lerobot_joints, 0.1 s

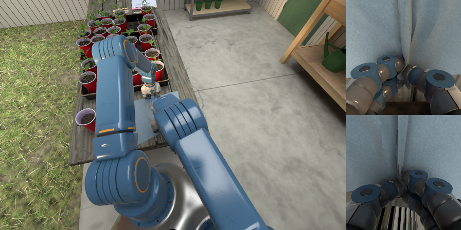R joints -64 88 -17 72 14 38 89, 320 283 776, -1 1 -100, 77 -64 -1, 0, tips 0 -11 114, 16 7 117, -15 9 115. L joints 34 56 -2 79 -26 36 -55, 468 458 775, 0 1 -100, -76 65 1, 0, tips 0 10 113, 16 -8 115, -15 -9 115. Torso joints 201. Camera 39 37 1521, 44 28 -85, 54 -84 0
{"right_j1.pos": -64.0, "right_j2.pos": 88.3, "right_j3.pos": -17.4, "right_j4.pos": 72.1, "right_j5.pos": 13.5, "right_j6.pos": 38.4, "right_j7.pos": 88.6, "right_grip.pos": 0, "right_thumb_x.pos": 0.0, "right_thumb_y.pos": -11.1, "right_thumb_z.pos": 113.6, "right_index_x.pos": 15.6, "right_index_y.pos": 7.3, "right_index_z.pos": 116.6, "right_middle_x.pos": -15.3, "right_middle_y.pos": 8.5, "right_middle_z.pos": 115.4, "left_j1.pos": 34.1, "left_j2.pos": 56.0, "left_j3.pos": -2.2, "left_j4.pos": 79.3, "left_j5.pos": -26.3, "left_j6.pos": 35.7, "left_j7.pos": -55.1, "left_grip.pos": 0, "left_thumb_x.pos": 0.0, "left_thumb_y.pos": 9.6, "left_thumb_z.pos": 112.8, "left_index_x.pos": 15.6, "left_index_y.pos": -8.2, "left_index_z.pos": 114.5, "left_middle_x.pos": -15.0, "left_middle_y.pos": -9.3, "left_middle_z.pos": 115.0, "t1.pos": 201.2}

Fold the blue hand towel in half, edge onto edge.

{"right_j1.pos": -64.8, "right_j2.pos": 85.0, "right_j3.pos": -17.7, "right_j4.pos": 74.0, "right_j5.pos": 13.3, "right_j6.pos": 40.0, "right_j7.pos": 88.7, "right_grip.pos": 0, "right_thumb_x.pos": 0.0, "right_thumb_y.pos": -9.7, "right_thumb_z.pos": 112.8, "right_index_x.pos": 15.4, "right_index_y.pos": 5.9, "right_index_z.pos": 117.0, "right_middle_x.pos": -15.1, "right_middle_y.pos": 7.1, "right_middle_z.pos": 114.7, "left_j1.pos": 33.6, "left_j2.pos": 52.5, "left_j3.pos": -1.9, "left_j4.pos": 81.4, "left_j5.pos": -26.0, "left_j6.pos": 37.2, "left_j7.pos": -55.1, "left_grip.pos": 0, "left_thumb_x.pos": 0.0, "left_thumb_y.pos": 8.6, "left_thumb_z.pos": 112.8, "left_index_x.pos": 14.6, "left_index_y.pos": -7.9, "left_index_z.pos": 114.6, "left_middle_x.pos": -15.0, "left_middle_y.pos": -8.3, "left_middle_z.pos": 115.0, "t1.pos": 201.4}
